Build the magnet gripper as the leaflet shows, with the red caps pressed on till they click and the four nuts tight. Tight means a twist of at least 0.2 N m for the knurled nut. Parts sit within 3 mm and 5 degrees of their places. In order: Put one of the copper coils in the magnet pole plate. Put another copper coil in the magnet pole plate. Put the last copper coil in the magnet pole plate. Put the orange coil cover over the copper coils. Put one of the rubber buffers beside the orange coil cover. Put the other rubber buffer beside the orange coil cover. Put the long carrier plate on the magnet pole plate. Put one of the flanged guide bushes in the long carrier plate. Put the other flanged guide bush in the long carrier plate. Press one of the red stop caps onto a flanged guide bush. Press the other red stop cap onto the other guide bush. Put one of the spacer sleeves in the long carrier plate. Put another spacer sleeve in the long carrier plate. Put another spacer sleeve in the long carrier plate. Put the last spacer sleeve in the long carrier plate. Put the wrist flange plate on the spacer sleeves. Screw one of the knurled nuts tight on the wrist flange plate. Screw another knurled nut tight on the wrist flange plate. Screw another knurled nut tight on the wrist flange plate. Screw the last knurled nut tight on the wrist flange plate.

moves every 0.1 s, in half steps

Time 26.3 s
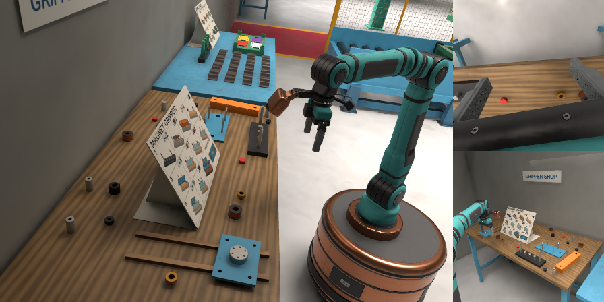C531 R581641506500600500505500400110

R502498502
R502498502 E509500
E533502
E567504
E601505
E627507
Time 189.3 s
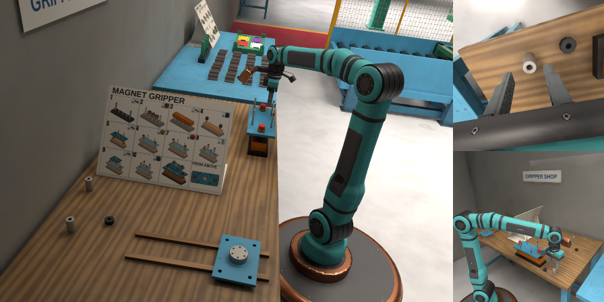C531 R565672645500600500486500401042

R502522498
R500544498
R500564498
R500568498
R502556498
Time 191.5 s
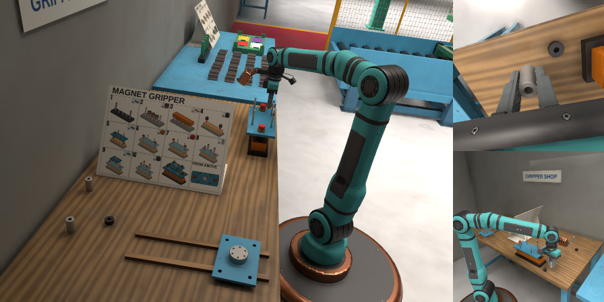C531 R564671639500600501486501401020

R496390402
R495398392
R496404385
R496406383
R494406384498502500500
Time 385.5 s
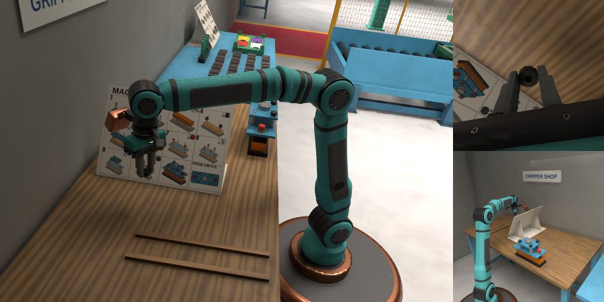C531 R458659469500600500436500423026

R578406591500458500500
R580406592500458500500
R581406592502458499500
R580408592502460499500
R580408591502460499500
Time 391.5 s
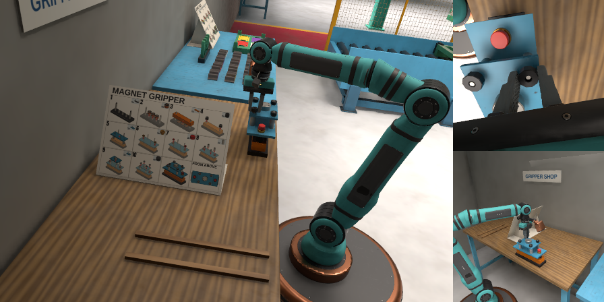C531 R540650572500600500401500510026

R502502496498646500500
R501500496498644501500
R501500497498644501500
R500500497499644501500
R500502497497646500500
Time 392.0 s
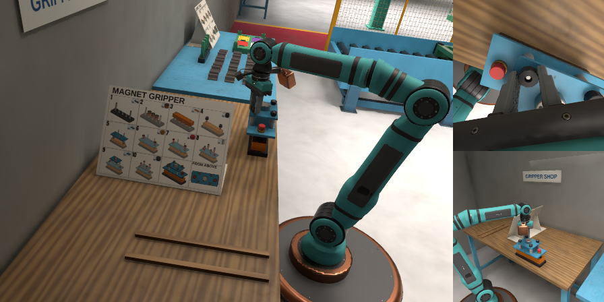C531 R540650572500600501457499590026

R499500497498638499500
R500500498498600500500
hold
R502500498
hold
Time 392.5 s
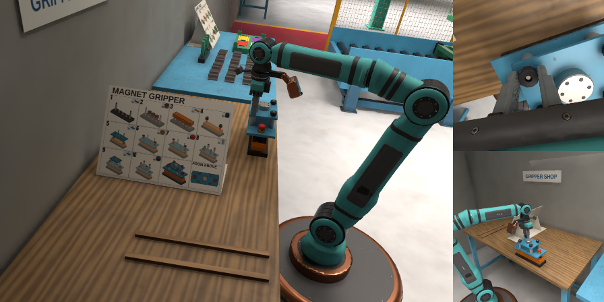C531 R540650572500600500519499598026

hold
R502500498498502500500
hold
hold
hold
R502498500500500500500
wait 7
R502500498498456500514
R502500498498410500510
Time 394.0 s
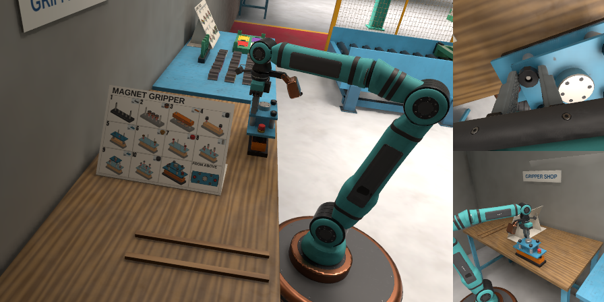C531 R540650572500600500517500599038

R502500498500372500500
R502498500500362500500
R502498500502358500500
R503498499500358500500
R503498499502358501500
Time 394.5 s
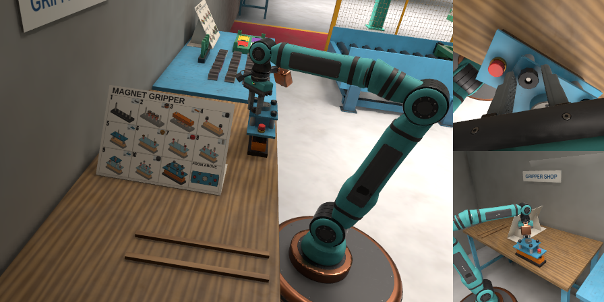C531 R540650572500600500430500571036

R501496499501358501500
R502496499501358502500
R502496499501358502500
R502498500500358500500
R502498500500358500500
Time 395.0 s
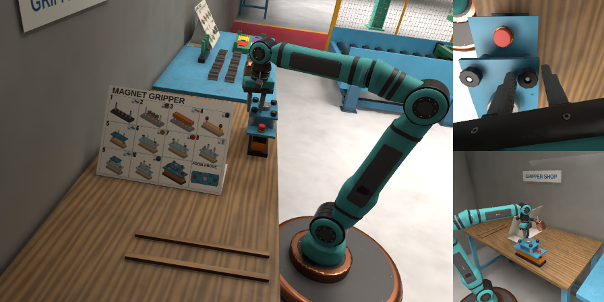C531 R540650572500600500403500478036

R502498500500360500500
R503498499499360502500
R503498500499360502500
R503498500499358501500
R503498501500358500500
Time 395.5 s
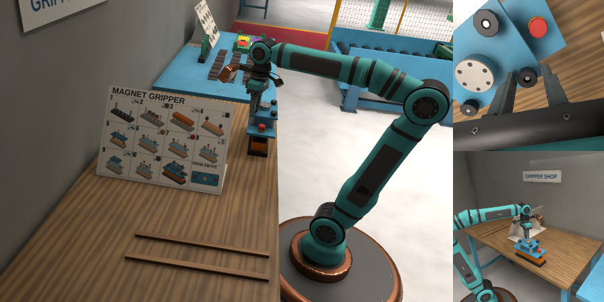C531 R540650572500600500467500406036

R502496499500358500500
R502496500500358500500
R502496500498358502500
R502498501498358501500
R503498499500358500500
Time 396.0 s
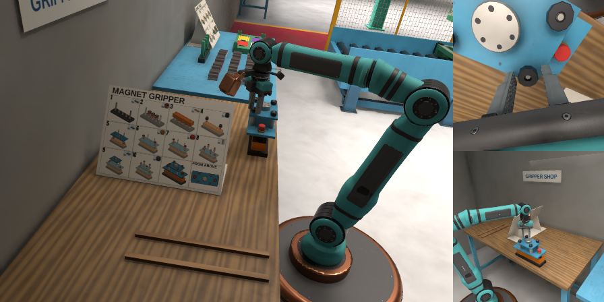C531 R540650572500600500563500422036

R503498500500358500500
R502498499500358500500
R502498499500360500500
R500498500500360500500
R502498500500358500500
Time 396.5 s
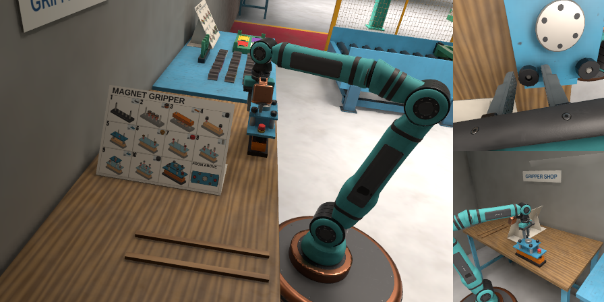C531 R540650572499600500599501512036

R502498500500362498500
R502498501501388498500
R503498502501420498500
R502498501500456500500
R503498500500480500500
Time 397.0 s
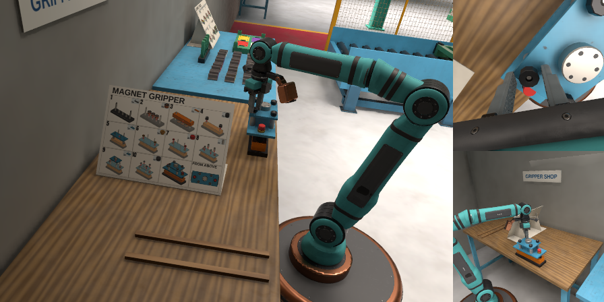C531 R540650572500600500565500576036

hold
hold
hold
R503498500500546500464
R503498500500592500500
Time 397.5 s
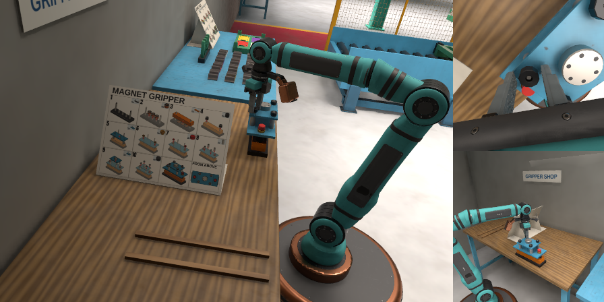C531 R540650572500600500566500575026

R503498500500630500500
R501498498500642500500
R502498501500644500500
R502498501500646500500
R502498500500646500500
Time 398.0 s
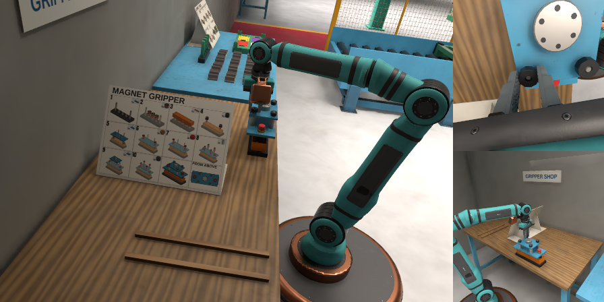C531 R540650572500600500599500488025

R502498500500646502500
R502498499501646502500
R502498499501646502500
R501498499500646500500
R501498498500644500500
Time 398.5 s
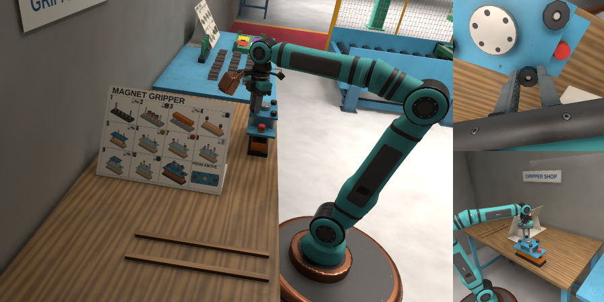C531 R540650572500600500539500408025

R503498499500644500500
R502498500500644500500
R502498500500646500500
R502498500500646500500
R502498499500646500500
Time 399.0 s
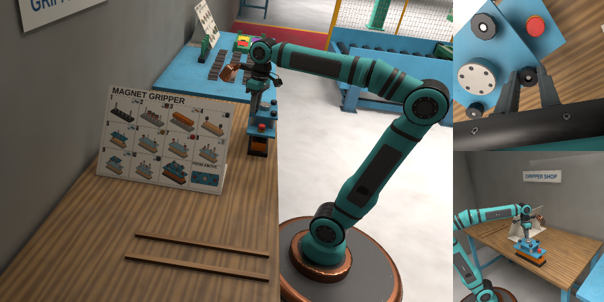C531 R540650572500600499441500419024

R502498499500646500500
R501498499500644500500
R503498499500644500500
R503498499500644500500
R502498498500646500500
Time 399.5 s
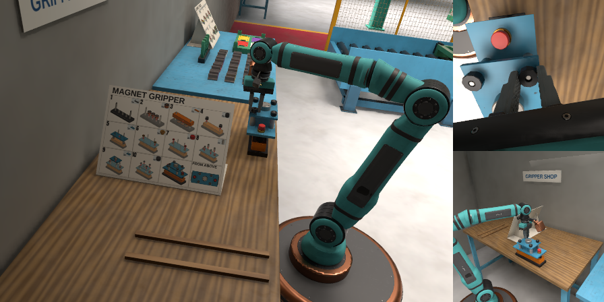C531 R540650572499600500400499509024

R502498500500646498500
R502498499499646498500
R502498499499646498500
R502498499500646500500
R501498498500644500500
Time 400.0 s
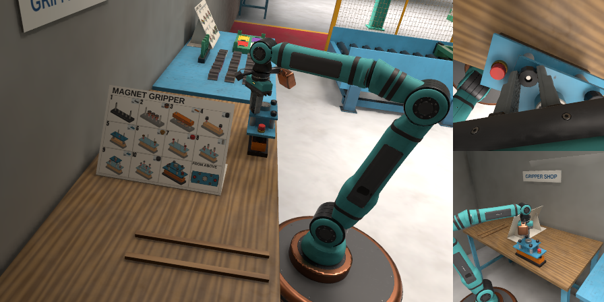C531 R540650572500600500458500591024

R501498498498636499500
R500498500498598500500
R502498500498556500500
R502498500
hold
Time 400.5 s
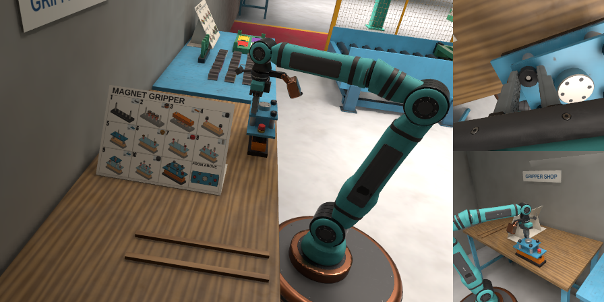C531 R540650572500600500521500598024

hold
hold
R502498500500456500515
R502498500500412500512
R502498500500376500500
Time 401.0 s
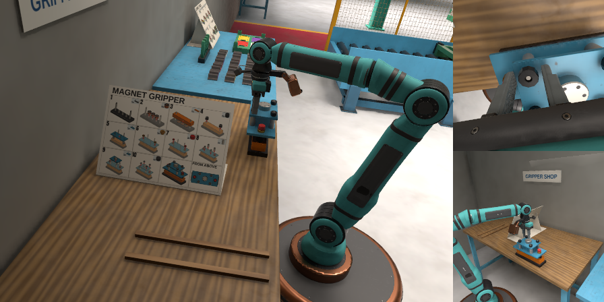C531 R540650572500600500493500600036

R502498500500364500500
R502498498500362502500
R503498499499362502500
R501498498500362500500
R503498500501362501500
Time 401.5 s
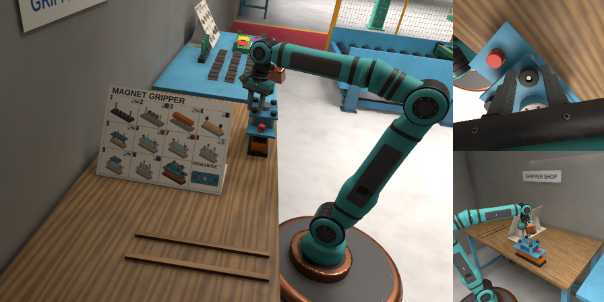C531 R540650572500600499413501550036

R500498500501362502500
R502496499501362502500
R502496500500362502500
R502498500500362500500
R502498500500362500500
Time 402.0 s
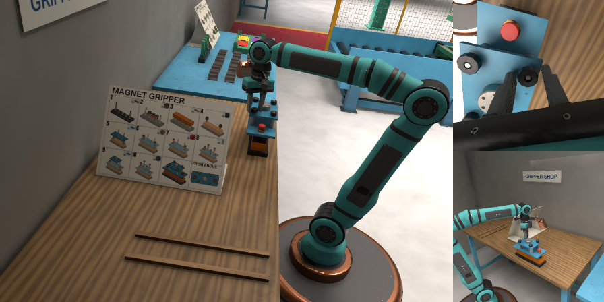C531 R540650572500600500411500455036

R502498501500362500500
R503498499501362503500
R503498500500362503500
R504498499500362503500
R502498499500362500500
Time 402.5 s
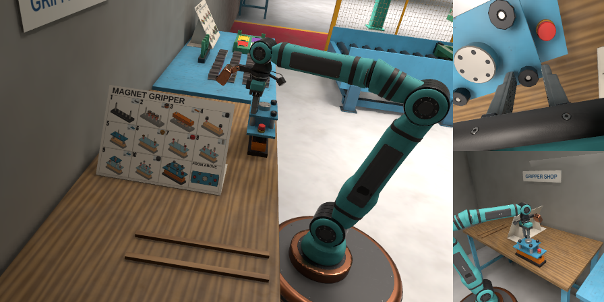C531 R540650572500600500488500401036

R502498500500364500500
R502498500500364500500
R502498500498362500500
R502498501498362499500
R502498501500362500500
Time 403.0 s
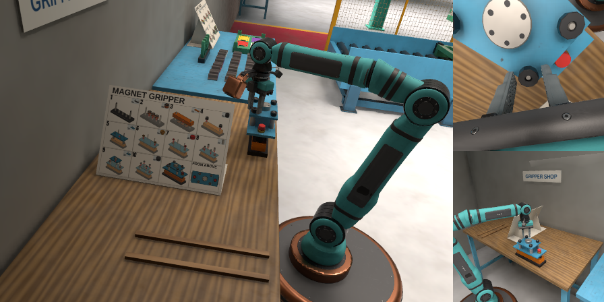C531 R540650572500600500576500435036

R501498499500362500500
R502496499500362500500
R502496499500362500500
R502498500500362500500
R502498500500370500500
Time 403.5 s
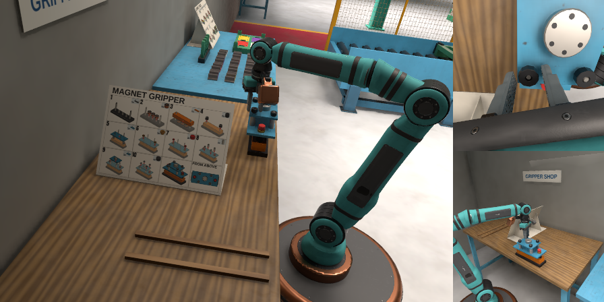C531 R540650572499600500596501527036

R502498500500406498500
hold
R502498501501482498500
hold
hold
hold
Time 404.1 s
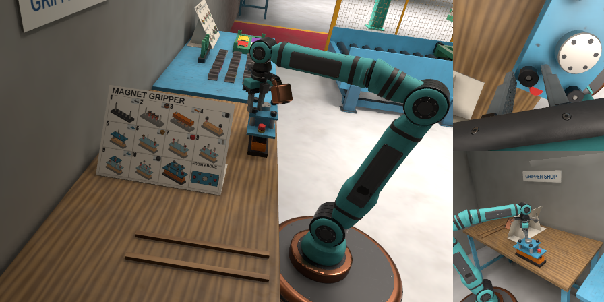C531 R540650572500600500583500556036

R501498498500544500464
R501498498500588500500
R503498499500624500500
R503498499499636502500
R502498498500638502500
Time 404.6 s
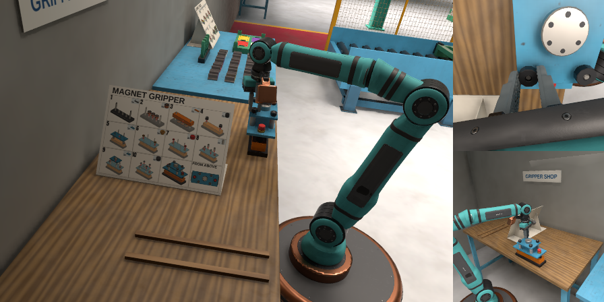C531 R540650572500600500600500503024

R502498498500638502500
R502498500500638500500
R502498499500638500500
R502498499500638500500
R501498499501638501500
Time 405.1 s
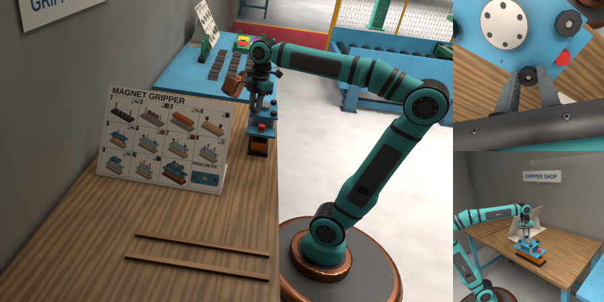C531 R540650572501600500558500418024

R501498498500638503500
R503498499499638502500
R502498500500638502500
R502498500500638500500
R502498500500638500500
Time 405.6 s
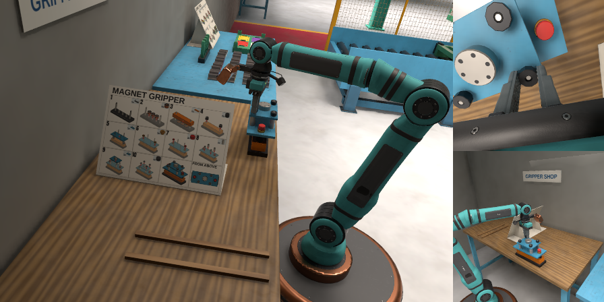C531 R540650572500600500464500407024

R502500499500638500500
R502500499500638500500
R500500500500638500500
R500500500500638500500
R502500501500638500500
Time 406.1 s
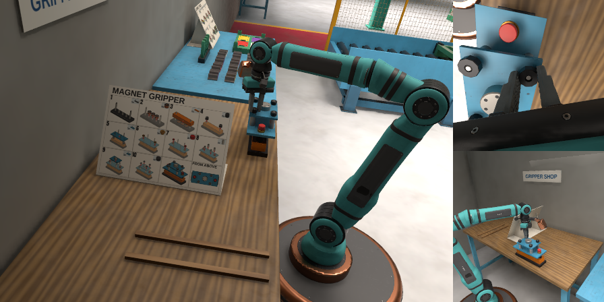C531 R540650572500600500402500479024

R502500500500638500500
R502500500500638500500
R502500500500638500500
R502500499500638500500
R502500499500638500500
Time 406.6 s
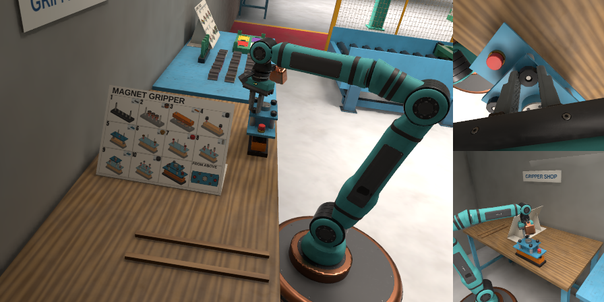C531 R540650572500600500428500570024

R503500500500638500500
R503500499498638499500
R502500501498630499500
R502500500498594500500
hold
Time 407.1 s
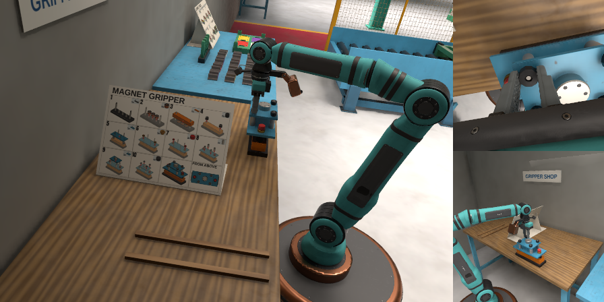C531 R540650572500600500513500599024

R502500500500518500500
hold
hold
hold
R502498500500456500514
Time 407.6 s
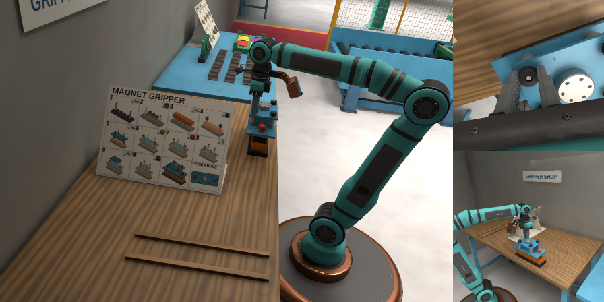C531 R540650572500600500521500598024

R502498500500412500512
R502498500500376500500
R502498500500364500500
R502498498500362500500
R503498499500362500500
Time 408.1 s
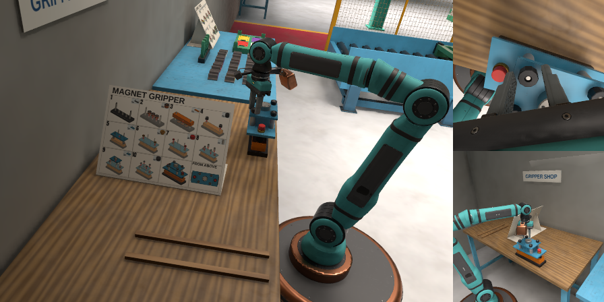C531 R540650572500600500447500585036

R503498499502362501500
R503498500501362501500
R503498500501362502500
R502498499500362500500
R502498500500362500500
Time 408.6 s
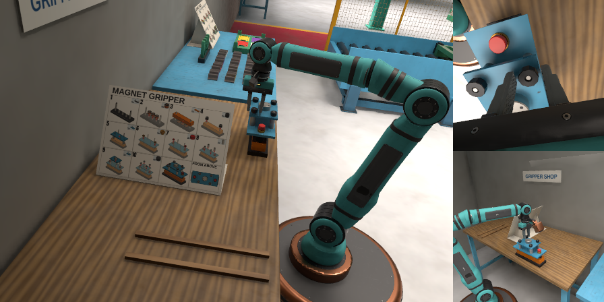C531 R540650572500600500400500503036

R502498500500362502500
R502498500500362502500
R503498499499362502500
R503498499500362500500
R503498500500362500500
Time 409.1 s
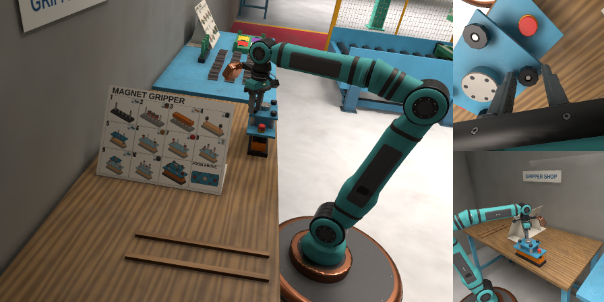C531 R540650572500600500442500418036

R503498500501362502500
R502498499499362503500
R502498500498362500500
R502498500498364500500
R502498500500364500500
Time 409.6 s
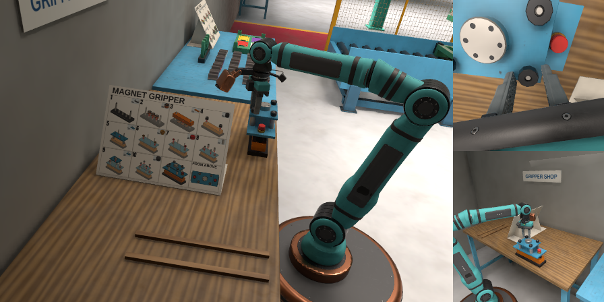C531 R540650572500600500536500407036

R502498501500362500500
R503498499500362500500
R501498499500362500500
R502498499500362500500
R502498499500362500500
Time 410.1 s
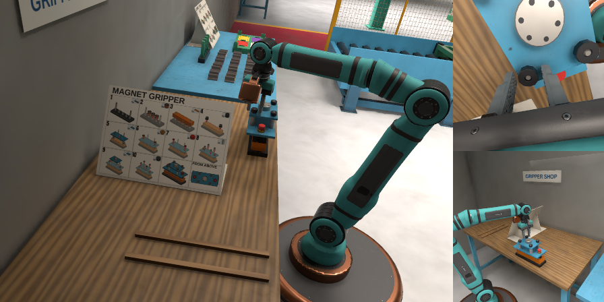C531 R540650572499600500598501479036

R502498500500362498500
R502498500500370498500
R502498500500406498500
R502498501500448500500
hold
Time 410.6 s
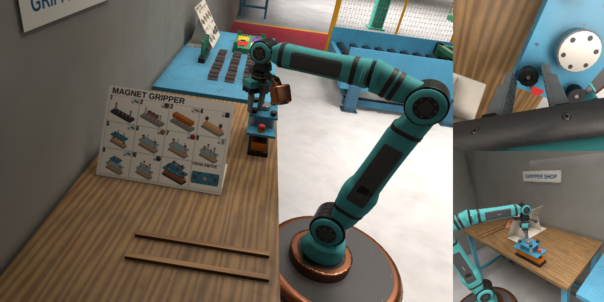C531 R540650572500600500584500555036

hold
hold
hold
R501498498500544500464
R501498498500588500500
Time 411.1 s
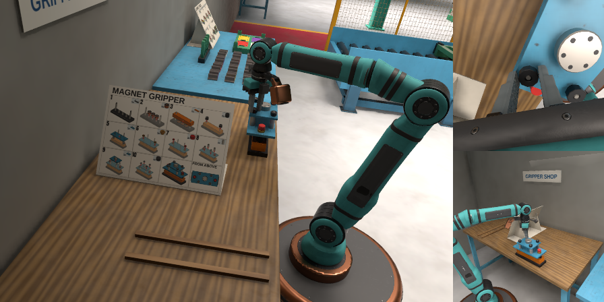C531 R540650572500600500588500548025

R503498499500624500500
R503498499500636500500
R502498500500638500500
R502498500500638500500
R502498500500638500500
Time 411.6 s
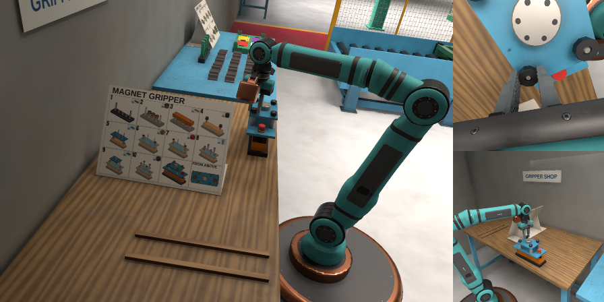C531 R540650572500600500590500455024

R502498499500638500500
R502498499498638501500
R503498500499638501500
R503498500499638502500
R503500499500638500500
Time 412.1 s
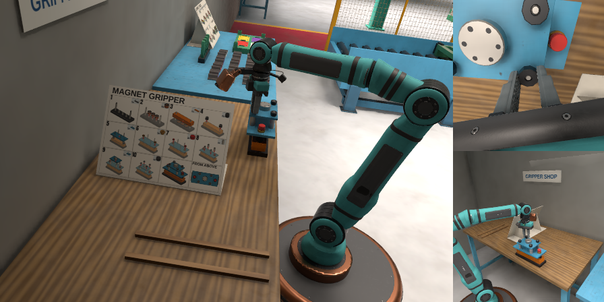C531 R540650572500600500512500401024

R502500500500638500500
R502500500500638500500
R502500500500638500500
R502500499500638500500
R502500499500638500500
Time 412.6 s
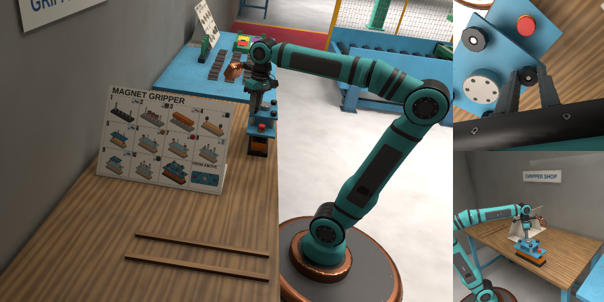C531 R540650572500600500424500435024

R501500499500638500500
R501500498500638500500
R503500499500638500500
R502500500500638500500
R502500500500638500500
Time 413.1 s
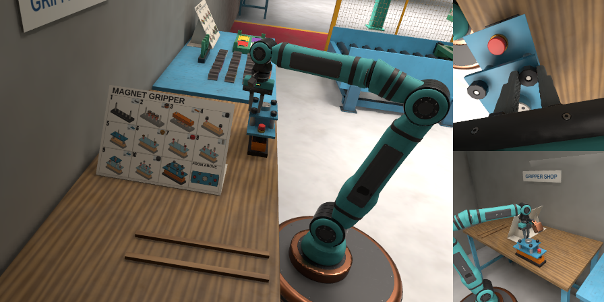C531 R540650572500600500404500528024

R502500500500638500500
R502500499500638500500
R502500499500638500500
R501500499500638500500
R501500498500638500500
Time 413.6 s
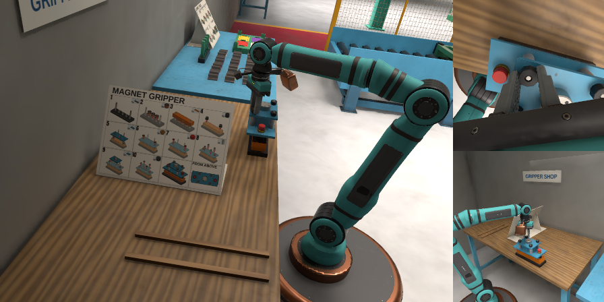C531 R540650572500600500470500595024

R503500499500630500500
R502500500500594500500
hold
R502500500500518500500
hold
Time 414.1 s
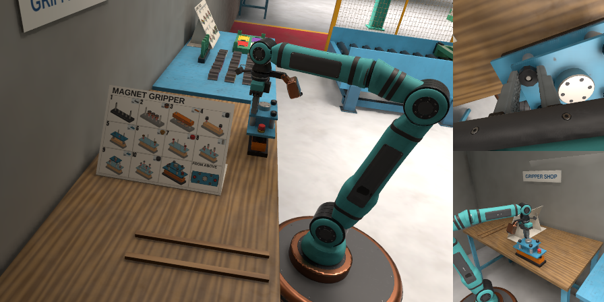C531 R540650572500600500521500598024

hold
hold
R502500500500456500515
R502500500500412500512
R502498500500374500500
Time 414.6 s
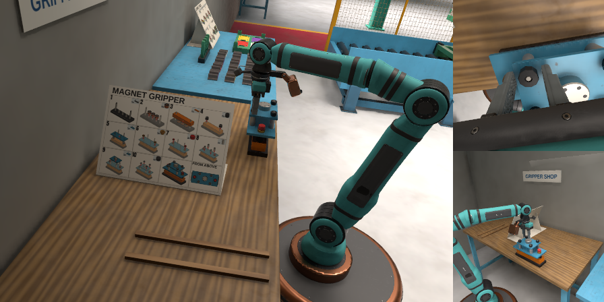C531 R540651572500600500494500600036

R502498500500364500500
R502498500500362500500
R503498499500362500500
R503498499499362502500
R501498499500362503500
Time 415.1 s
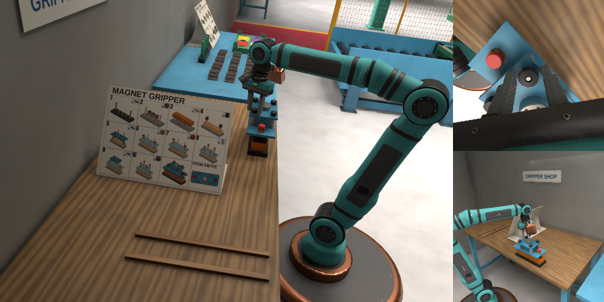C531 R540651572500600499413501550036

R502498499501362502500
R502498499501362502500
R502498500502362501500
R502498500500362502500
R502498500500362502500
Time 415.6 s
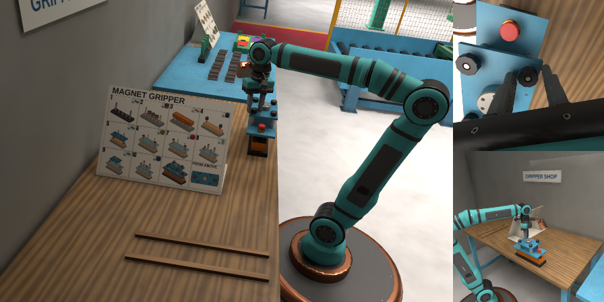C531 R540651572500600500411500455036

R503498499500362500500
R503498499500362500500
R503498500501362501500
R503498500498362501500
R503498501498362501500
